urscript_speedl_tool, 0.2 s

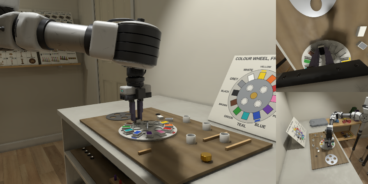R -13 226 839, 0 100 0, 86 0 52, 18. Base. Camera 273, 0 15 99, 100 3 0

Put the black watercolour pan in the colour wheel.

speedl(in_tool([0.000, -0.001, 0.031, 0.00, 0.00, 0.00]), a=5)
rq_move(255)
set_base([0.000, 0.000, 0.00])
